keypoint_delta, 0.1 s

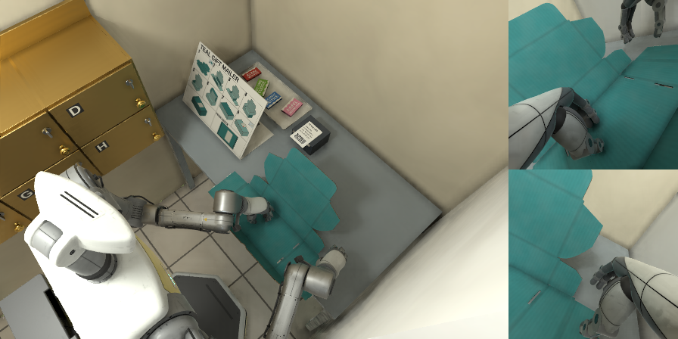R 217 1277 309, -12 98 14, 77 0 64, 69, tips 12 8 134, 25 94 136, 6 94 136, -11 94 131. L -1 1327 479, 5 100 -7, -93 2 -36, 28, tips 15 -28 134, 25 -72 136, 7 -72 135, -11 -72 131. Base. Camera 2146, -2 89 46, 100 2 0

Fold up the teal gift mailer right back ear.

R504494491488500531516483540t499493500i500506500m500507500r500507500 L497516501497501499505501503t500502501i500500500m500500500r500500500 B500500500
